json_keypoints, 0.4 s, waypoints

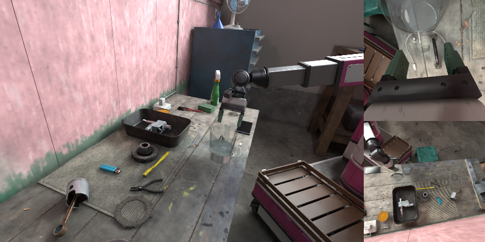R 663 -264 632, 36 35 -86, 70 -72 0, 70. Camera 1130 352 997, -34 -83 -45, -93 35 5
{"arm": {"points": [619.7, -305.9, 735.3, 631.8, -231.4, 631.7, 694.7, -296.3, 631.8]}}

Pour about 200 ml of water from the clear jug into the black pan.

{"arm": {"points": [634.9, -291.3, 702.4, 645.9, -217.3, 598.2, 708.7, -282.3, 598.0]}}
